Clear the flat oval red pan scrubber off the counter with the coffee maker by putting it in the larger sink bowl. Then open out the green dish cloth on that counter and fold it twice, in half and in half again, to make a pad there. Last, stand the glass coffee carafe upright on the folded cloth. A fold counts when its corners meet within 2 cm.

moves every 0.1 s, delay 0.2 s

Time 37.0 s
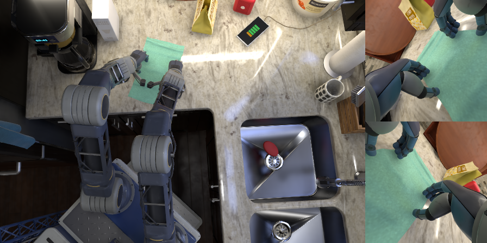C579 R488793357500600501512499599042t512512604i517566605m503567605r489567602e478697267 L456793366501600500457501409042t512488605i518433605m503433605r490433602e438680296

L500501499500499501500
hold
L499501499500500500500
hold
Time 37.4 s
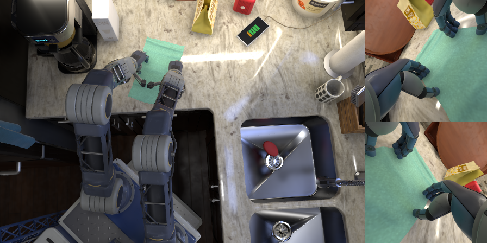C579 R488793357500600501512499599042t513512604i517566605m503566605r489567602e478697267 L456793366500600500458500409042t512488605i518433605m503433605r490433602e439681296

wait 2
R500502499 Lt500500499
R500503499 L500502499
Rm500501501
Rt500502500r500494500 Lt500498500i500501500r500506500
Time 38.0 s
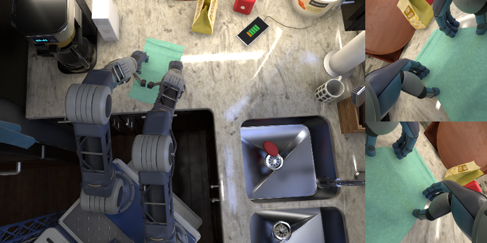C579 R488793357500600501512499599042t512511604i517566605m503566605r489567602e478698267 L455793366500600500458501409042t513488604i518434605m503433605r490433602e439681297

Rt501508499i500496500m500498500 L499503499t500492500i500504500m500502500
Rt501515498i500492499m500496499 Lt501485498i500508499m500504499
Rt501518497i500490499m500495499r500497500 Lt501482497i500510498m500505499r500503500
R499503498t501515497i500491498m500494499r500497500 Lt501485497i500510498m500506499r500503500
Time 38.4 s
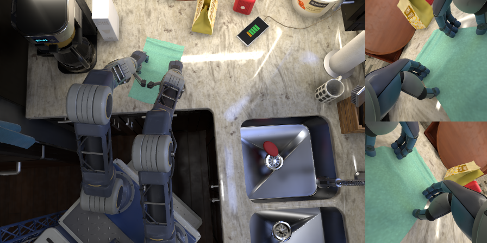C579 R488793357500600501512499599037t513515604i517564605m503565605r489562602e478698267 L456793367501600501458501409038t512486604i518436605m503435605r490438602e439681297

Rt501510498i500492499m500494500r500495500 L499502498t501490498i500508499m500505500r500504500
R500503497t500506499i500493499m500495500r500495500 Lt501494499i500506499m500505500r500505500
Rt500505499i500494499m500496500r500495500 L499502498t500495499i499505499m500504500r500505500
R500503498m500497500r500496500 Li499504499m500503500r500504500
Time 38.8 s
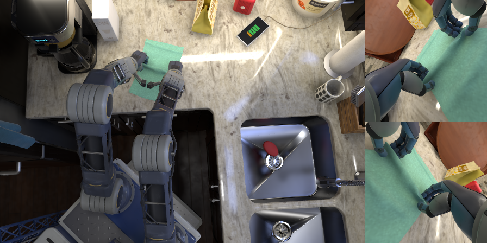C579 R488794358500600501512499599011t514532601i518554604m503557604r489558602e478698267 L456794367501600501458501409012t514468601i518446604m503442604r490442602e439681297

Rt500499501i500498501m500498501r500496500 L498503498t500499500i500503500r500504500
R500503498t499495502i500501501m500500501 Lt500503502i500500501m500501501
Rt499494502r500497500 Lt499506503i500498502m500499502r500502500
R501504497i500501501m500500501r500497500 Lt500502501i500500501m500501501r500502500
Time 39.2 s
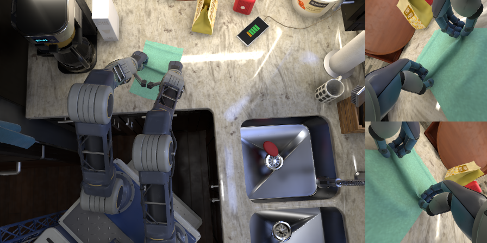C579 R487794358500600502512498599004t514534601i518550603m504553603r489552602e478698267 L456794367501600501458501409004t514465601i517450603m503446603r490447602e440681297

Rt500498501 Lt500496499i500503500m500502500r500502500
Rt500501500i500499500m500499501 Lt501493498i500505499m500503500r500502500
Rt501508498i499496499m500498500 Lt501492498i500505499m500503500r500502500
Rt501510497i499495499m500497500 Lt500494498i500504499m500503500r500502500
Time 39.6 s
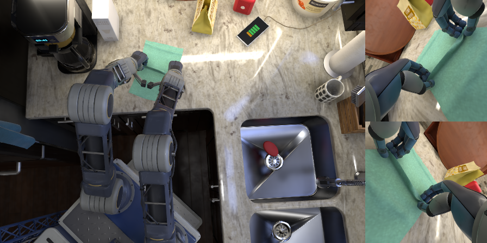C579 R488794358500600502512498599008t513530602i518550604m504553604r489549602e478698267 L456794367501600501458501409004t514466602i518451603m504448603r490450602e440681297

Rt501509497i499495499m500497500r500499500 Lt500494498i499505499r500502500
Ri500495499r500498500 Lt500493498m500502500r500502500
Rt501507498m500498500 Lm500502500
R501505498i500494499m500498500r500498500 Lt501492497i500506499m500503500r500502500
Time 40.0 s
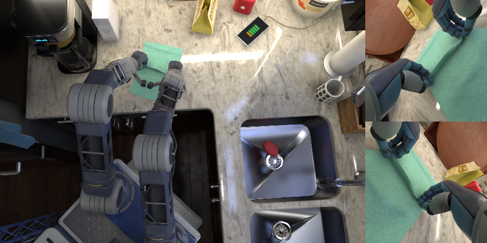C579 R488794358500600502512498599000t514536602i518548604m504549604r489547602e478698267 L456794366501600501458501409000t514464602i517452604m504451604r490453602e440681297

Rt501508497m500498500 Li500507498
R500505497i499494498m500498500r500498500 Lt501491496r500502500
Rt501509497i499493498m500497500 Li500507498m500503499
L498504498
R500504497t501510496r500499500 L498503498
R500499497t501511496i500492497m500498499r500498500 L498498498
R500492496 L498491497
R500482496 L499481497t500490496i499508497r500501500
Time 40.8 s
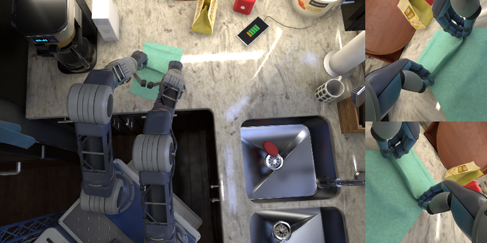C579 R487794358500600502512499599000t513535602i517547605m504547604r489545602e478697267 L456794367501600501458501409000t514464602i518453604m503453604r490455602e439681297

R500474496m500497499 L500474496
R501472494 L501472494
R503471491 L502471491
R504469487 L503469488m500502500
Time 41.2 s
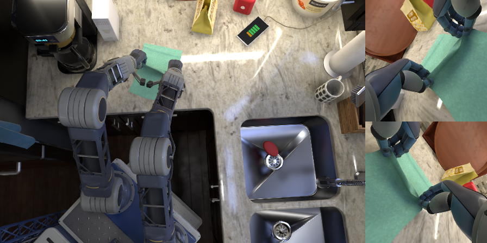C579 R487786356500600501511499599000t514536603i518547605m504546604r489543602e476692263 L455786365500600500458501409000t514464602i518453605m503454603r490456602e433676290

R505467485500501500500t501511496i499491497 L505467486500501500500
R507466481 L508467482t501490496
R509465477500501500500r500499500 L509466477
R512469472t501512495m500497499 L511470472500501500500i499509497r500501500
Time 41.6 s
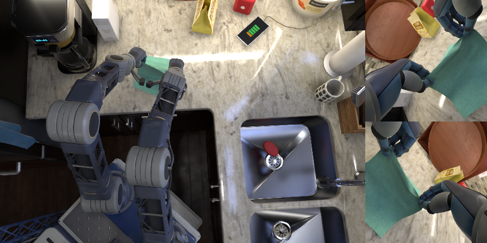C579 R489772351500600501512499599000t514536603i518547605m503546604r489543602e476683254 L458772360500600501457501410000t514464602i518453605m503455604r490456602e436668277

R513476468500501500500 L513476470
R514483466 L514484467
R515489465500501499500 L515489465500501500500t501489496m500502499
R513493468 L514493469
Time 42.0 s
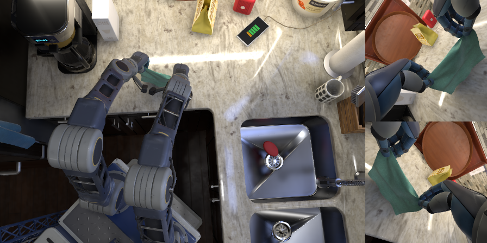C579 R495760338500600501514499599000t513536603i517547605m503546604r489542602e479673241 L463760348500600501456501410000t513464602i517453605m503455604r490457602e438662261

R511495474 L510495476
R507496484 L506497485i500510496r500501500
R502498493 L502499493
L500499498t501489495
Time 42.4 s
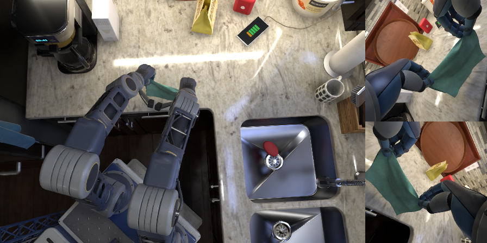C579 R500757326501600501514499599000t513536603i517547605m503546604r489542602e482668232 L468757336500600501455501411000t513464603i517452605m503455604r490457602e437660252

hold
hold
hold
hold
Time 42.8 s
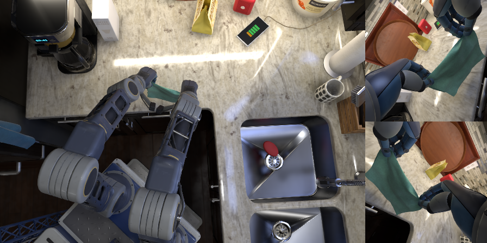C579 R500757325501600501514499599000t513536603i517547605m503546604r489542602e482668232 L469757336500600501455501411000t514464603i518452605m503455604r490458602e437660252

hold
R499500499
hold
hold
